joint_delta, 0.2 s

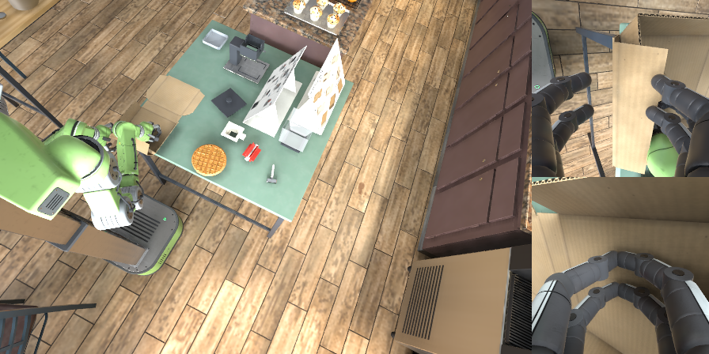R joints -38 -32 54 77 135 86 14, 460 -5 775, 54 1 -84, -84 -1 -54, 0, tips 18 -6 146, 18 2 144, -18 2 144, -18 -7 146. L joints -38 -40 23 134 124 119 -7, 313 98 841, 42 0 -91, 91 1 42, 58, tips 18 37 147, 18 -36 147, -18 -36 146, -18 36 146. Torso joints 676. Base. Camera -22 -723 2064, 38 7 -92, 43 -89 11

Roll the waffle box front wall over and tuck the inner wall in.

R499503479493504468523501t500525485i500469478m500468477r500537475 L510506500493507496493502t500501500i500499500m500499500r500501500 T499 B500500500
